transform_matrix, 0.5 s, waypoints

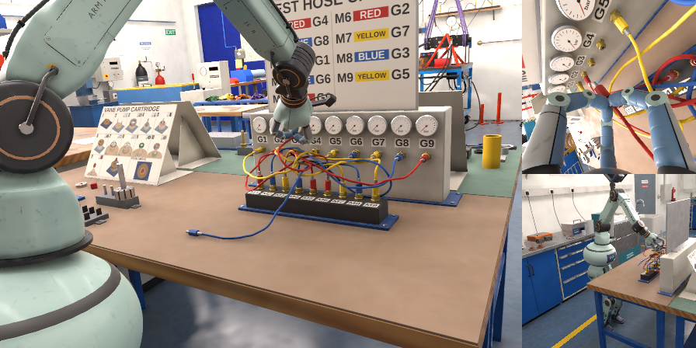R 608 -64 991, 59 39 -71, -75 -7 -66, 3, tips 0 -10 130, 10 2 133, -8 1 134. Base. Camera -315 -592 1179, 80 55 -25, 55 -83 -9
matrix: 0.308 -0.749 0.586 0.608 -0.918 -0.072 0.391 -0.064 -0.251 -0.659 -0.709 0.991; gripper: 0.003; thumb: 0.000 -0.010 0.130; index: 0.010 0.002 0.133; middle: -0.008 0.001 0.134
base: 0.000 0.000 0.000

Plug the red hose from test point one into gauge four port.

matrix: 0.060 -0.753 0.655 0.657 -0.951 0.157 0.267 -0.067 -0.304 -0.639 -0.706 0.942; gripper: 0.000; thumb: 0.000 -0.008 0.129; index: -0.001 0.000 0.125; middle: 0.005 -0.003 0.125
